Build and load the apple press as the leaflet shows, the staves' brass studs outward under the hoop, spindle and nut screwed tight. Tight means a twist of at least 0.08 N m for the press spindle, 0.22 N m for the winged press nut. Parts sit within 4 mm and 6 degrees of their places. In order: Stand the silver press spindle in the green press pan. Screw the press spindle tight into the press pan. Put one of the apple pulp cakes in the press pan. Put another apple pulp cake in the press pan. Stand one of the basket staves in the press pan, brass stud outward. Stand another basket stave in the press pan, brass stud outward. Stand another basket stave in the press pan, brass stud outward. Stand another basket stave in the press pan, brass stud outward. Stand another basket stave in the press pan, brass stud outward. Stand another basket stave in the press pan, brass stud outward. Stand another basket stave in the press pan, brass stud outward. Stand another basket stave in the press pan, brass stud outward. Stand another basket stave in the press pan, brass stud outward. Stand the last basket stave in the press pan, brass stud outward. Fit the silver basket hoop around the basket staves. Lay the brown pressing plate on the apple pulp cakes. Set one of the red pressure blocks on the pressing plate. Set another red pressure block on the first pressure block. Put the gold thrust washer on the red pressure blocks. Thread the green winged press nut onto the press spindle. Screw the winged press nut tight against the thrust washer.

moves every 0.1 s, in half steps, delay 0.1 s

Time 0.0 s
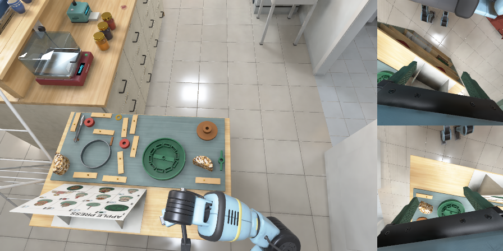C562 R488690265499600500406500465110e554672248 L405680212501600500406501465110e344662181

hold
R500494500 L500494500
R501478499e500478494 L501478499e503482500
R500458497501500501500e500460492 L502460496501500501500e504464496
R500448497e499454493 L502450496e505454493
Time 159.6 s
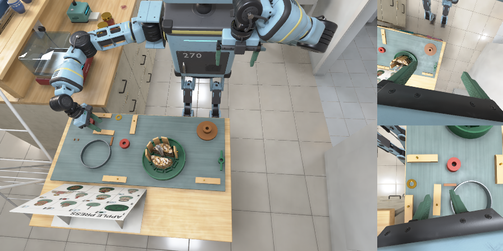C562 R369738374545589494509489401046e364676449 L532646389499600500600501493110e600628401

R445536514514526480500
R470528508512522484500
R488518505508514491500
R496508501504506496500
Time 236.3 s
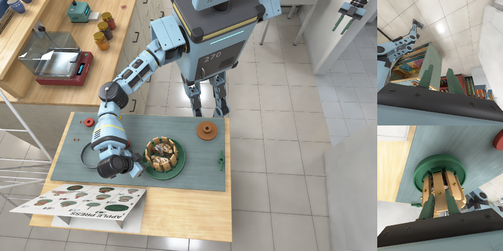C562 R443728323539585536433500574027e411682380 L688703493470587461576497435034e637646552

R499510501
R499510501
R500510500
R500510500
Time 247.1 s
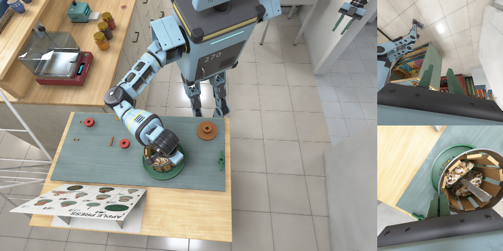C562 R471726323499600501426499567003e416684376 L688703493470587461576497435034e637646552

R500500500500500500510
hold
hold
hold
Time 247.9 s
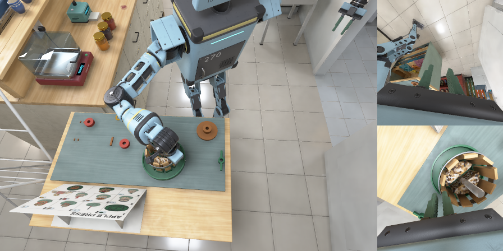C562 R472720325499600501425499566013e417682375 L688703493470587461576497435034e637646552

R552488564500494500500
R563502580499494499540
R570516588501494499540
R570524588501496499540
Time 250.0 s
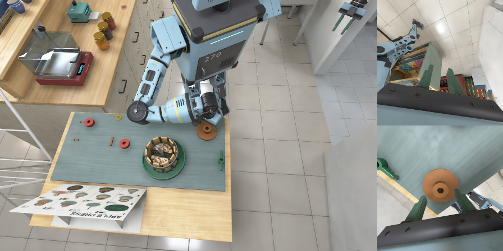C562 R512747375500600500417500555068e435702371 L688703493470587461576497435034e637646552

R500538500
R500532500500500500460
R500518500500500500460
R500506500499500499460
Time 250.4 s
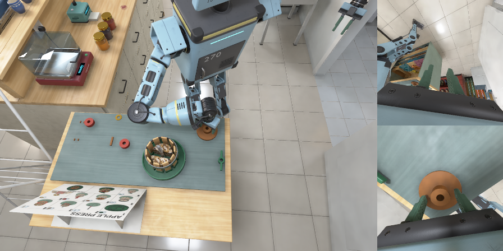C562 R512755375500600500417500555054e434704372 L688703493470587461576497435034e637646552

R500502500499500499460
R500502500500500500490
R500502500500500500490
R500502500500500500490
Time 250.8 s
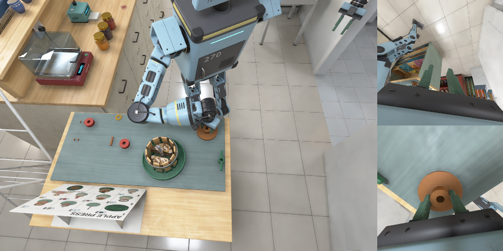C562 R512755375500600500417500555045e434704372 L688703493470587461576497435034e637646552

hold
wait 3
R500478500
R497454500
R486434494499494499500
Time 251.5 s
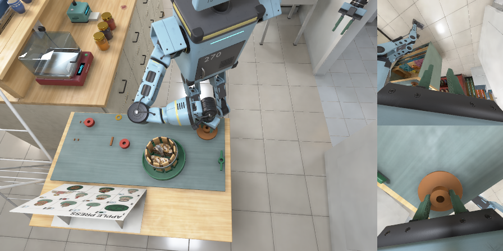C562 R511750375500600499417501555045e434703371 L688703493470587461576497435034e637646552

R470424487500486500500
R449418476500484500500
R432418469500486500500
R421420466501486501500
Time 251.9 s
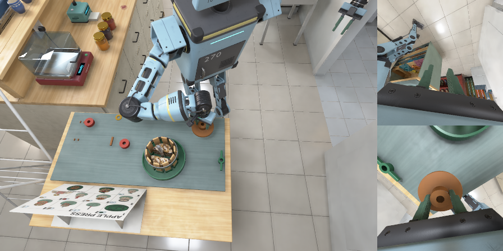C562 R501733370501600499411501546045e425692372 L688703493470587461576497435034e637646552

R418424466501486501500
R417426464500488500500
R414430461500488500500
R410434459500488503500
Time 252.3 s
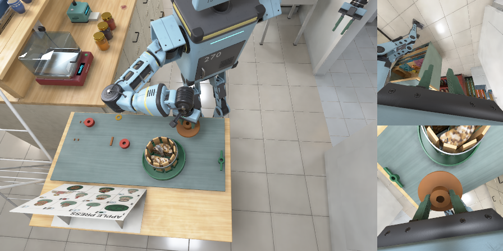C562 R480715361501600500407501536045e410680381 L688703493470587461576497435034e637646552

R410438459500488503500
R416448463500486500500
R423462467500484500500
R443484476499486501500
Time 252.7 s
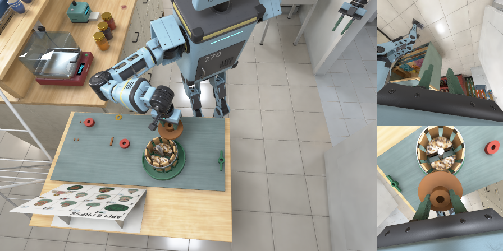C562 R464705354501600500404501527045e400673391 L688703493470587461576497435034e637646552

R465504485499488501500
R482510492500492500500
R493504495500496500500
hold
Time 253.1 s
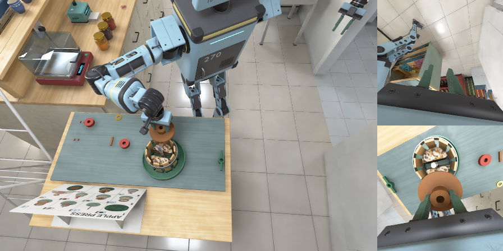C562 R459706352501600500402501521045e397672394 L688703493470587461576497435034e637646552

hold
R501500501
hold
R500500497
R495500480
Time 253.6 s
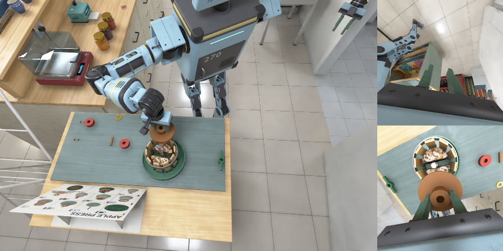C562 R459706352500600499402501521045e397672394 L688703493470587461576497435034e637646552

R492500461
R489500448
R488500444
R489500448
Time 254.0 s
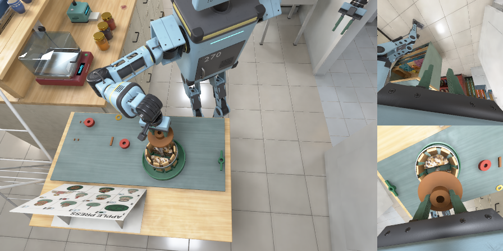C562 R457706342501600500402501521045e400674390 L688703493470587461576497435034e637646552

R493500456501500501500
R494504473
R496510487
R499512496
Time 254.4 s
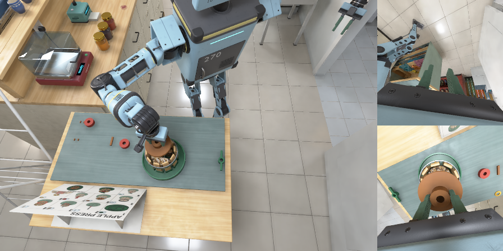C562 R456707335500600501402500521045e403676387 L688703493470587461576497435034e637646552

R500510500
R501510501
R500510500
R500506500
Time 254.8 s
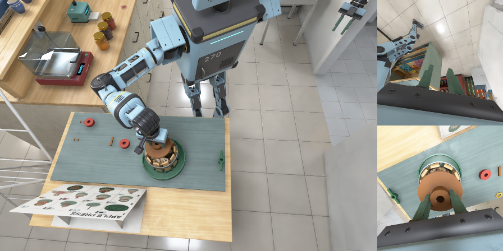C562 R456709335500600501402500521045e403676387 L688703493470587461576497435034e637646552

hold
hold
R500524500
R500548500
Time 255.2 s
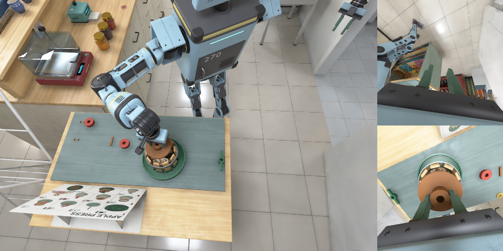C562 R456710335500600500402500521045e403676388 L688703493470587461576497435034e637646552

R500562500
R500564500
R499562501
R499556501
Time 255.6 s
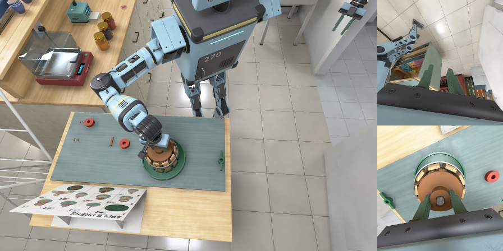C562 R456726335500600501402500521045e401678389 L688703493470587461576497435034e637646552

R501540501e497498503
R501524501
R500512500
R499510501
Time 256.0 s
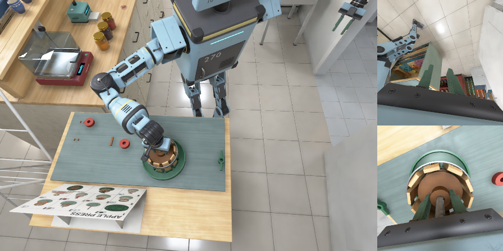C562 R456732335500600500402500521045e401678389 L688703493470587461576497435034e637646552

R500506500
R500502500
hold
hold
R500502500500500500515
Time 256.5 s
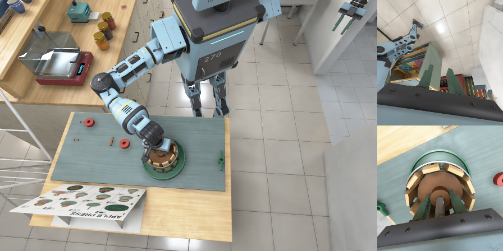C562 R456733335500600500402500521045e401678390 L688703493470587461576497435034e637646552

R500502500500500500511
hold
hold
R500490500
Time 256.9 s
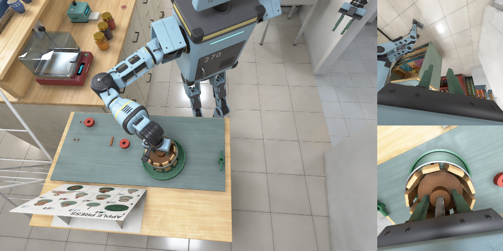C562 R456733335500600500402500521056e401678390 L688703493470587461576497435034e637646552

R500470500
R500458500
R500454500
R500456500
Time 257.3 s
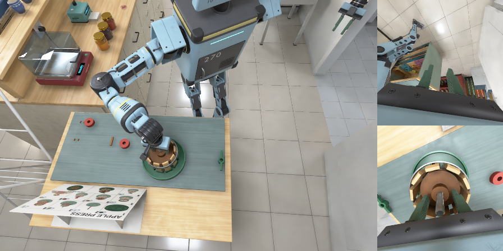C562 R456724335500600500402500521056e401677389 L688703493470587461576497435034e637646552

R500456500
R493450501500498500500
R481440506500496500500
R454444517500494500500
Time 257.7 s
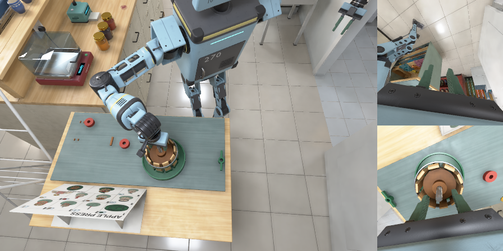C562 R454714336500600500402500519056e401675390 L688703493470587461576497435034e637646552

R417466534500494500500
R393496542500494500517
R387522545500494500500
R393542542500494500500e460454597
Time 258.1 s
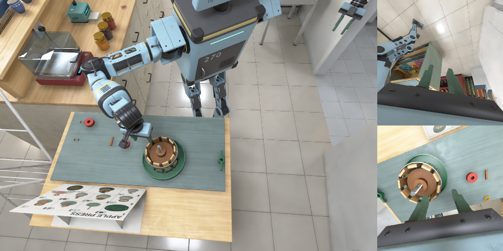C562 R430713345500600500401500514073e390665408 L688703493470587461576497435034e637646552

R397554541500494500500
R403564538500494500500
R407574537500494500500
R420582531500496500500
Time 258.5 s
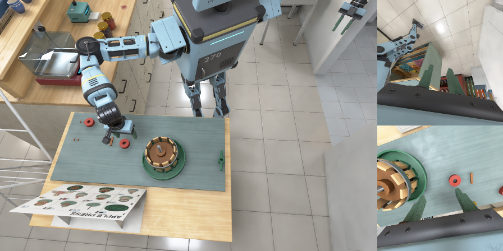C562 R412726352500600500401501510073e385658424 L688703493470587461576497435034e637646551

R436586525500496500500
R457576517500496500500
R478558509499496501500
R493538504
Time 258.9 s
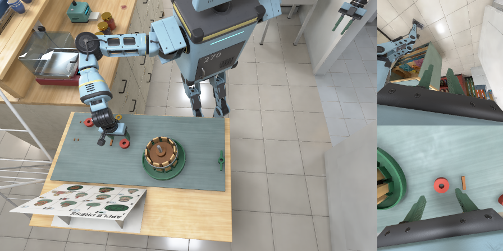C562 R401743356500600500400500507073e385657426 L688703493470587461576497435034e637646551

R499518501
R500506500
hold
R500500500
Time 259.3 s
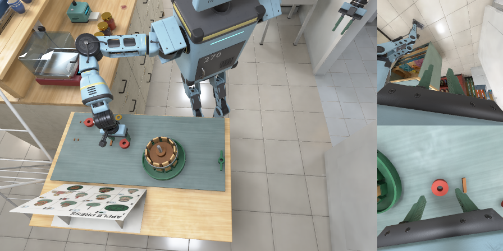C562 R401745356500600499400500507073e385657425 L688703493470587461576497435034e637646551

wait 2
R500520500501500499500
R500542500e501518483
R500548497e501520480
R500542497
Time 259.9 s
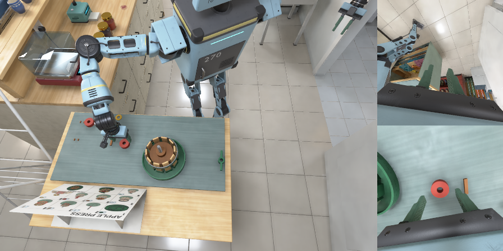C562 R401751356501600500400501507073e385660422 L688703493470587461576497435034e637646551

R500538500
R500532500500500500460
R500518500500500500460
R500506500500500500460
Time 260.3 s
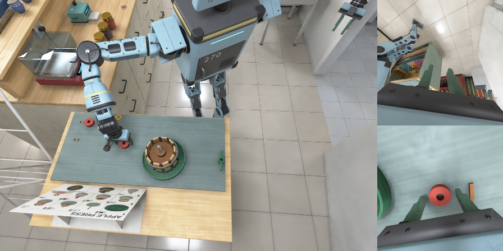C562 R401758356501600500400501507060e386662419 L688703493470587461576497435034e637646552

R500502500500500500460
R500500500500500500490
R500500500500500500490
R500500500500500500490
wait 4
R500478500
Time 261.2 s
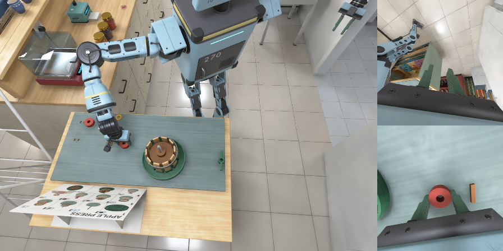C562 R401759356501600500400501507050e386662419 L688703493470587461576497435034e637646552

R503454500
R517434495500502500500
R536424492501506501500
R559418485501506501500
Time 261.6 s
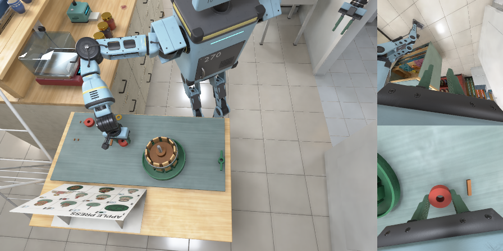C562 R405745355500600500400500509050e385659423 L688703493470587461576497435034e637646552

R575418482500506500500e500510492
R583420479500506500500
R586422479
R589428480501504499500
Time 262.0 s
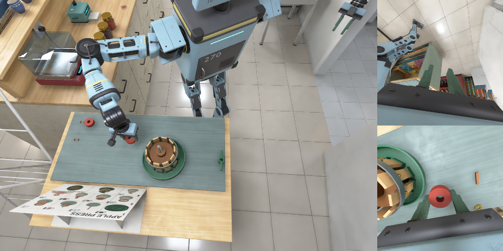C562 R425725351500600500401500513050e386661418 L688703493470587461576497435034e637646552

R592430477501506499500
R595434477
R595438477500504500500
R590448478500506500500
